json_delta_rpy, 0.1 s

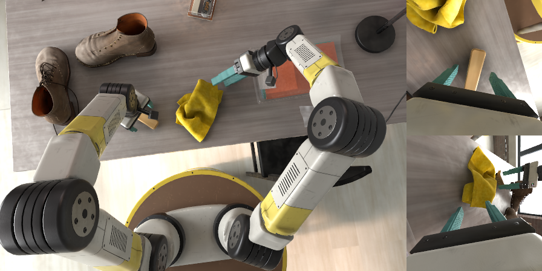R 581 -140 49, -13 76 -64, -10 63 77, 63. L 499 149 25, 0 0 -100, -76 65 0, 88. Camera 302 -43 942, 11 -1 -99, -13 -99 0

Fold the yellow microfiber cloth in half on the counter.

{"right": {"position": {"x": -1.2, "y": 8.6, "z": 0.3}}, "left": {"position": {"x": 0.0, "y": 0.1, "z": -0.7}, "grip": 0.44}}
